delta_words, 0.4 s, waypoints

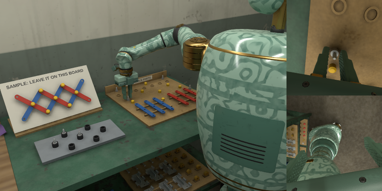R 705 296 908, 0 100 0, 82 0 -57, 110. L -97 594 1265, 0 100 0, 84 0 55, 20. Base. Camera 628, -1 42 91, 100 3 0

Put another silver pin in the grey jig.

R right 0 L right 0 close 10
